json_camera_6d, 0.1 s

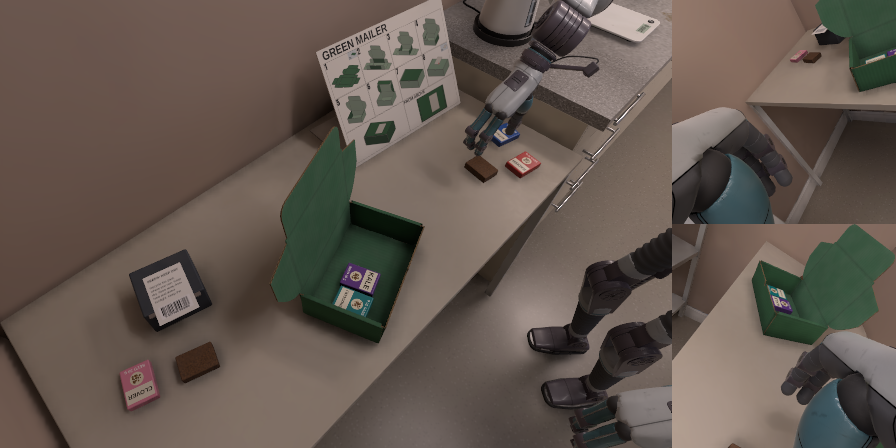R 372 -203 1011, -2 59 81, -83 44 -34, 92, tips 21 1 153, 30 114 155, 6 115 154. L 387 295 617, -8 59 80, 99 -5 13, 47, tips 21 -25 153, 30 -91 155, 6 -92 155. Base. Camera 1628, 0 -59 -81
{"right": {"position": [0.372, -0.203, 1.011], "rotation": [0.559, 0.676, -0.480, -0.829, 0.444, -0.340], "gripper": 0.092, "thumb": [0.021, 0.001, 0.153], "index": [0.030, 0.114, 0.155], "middle": [0.006, 0.115, 0.154]}, "left": {"position": [0.387, 0.295, 0.617], "rotation": [-0.123, -0.804, 0.582, 0.990, -0.054, 0.134], "gripper": 0.047, "thumb": [0.021, -0.025, 0.153], "index": [0.030, -0.091, 0.155], "middle": [0.006, -0.092, 0.155]}, "base": [0.000, 0.000, 0.000]}

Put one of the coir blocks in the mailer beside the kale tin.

{"right": {"position": [0.380, -0.193, 1.047], "rotation": [0.580, 0.662, -0.475, -0.814, 0.466, -0.346], "gripper": 0.092, "thumb": [0.021, 0.001, 0.153], "index": [0.030, 0.114, 0.155], "middle": [0.006, 0.114, 0.154]}, "left": {"position": [0.387, 0.295, 0.617], "rotation": [-0.123, -0.803, 0.583, 0.990, -0.055, 0.133], "gripper": 0.047, "thumb": [0.022, -0.024, 0.153], "index": [0.030, -0.091, 0.155], "middle": [0.006, -0.092, 0.155]}, "base": [0.000, 0.000, 0.000]}
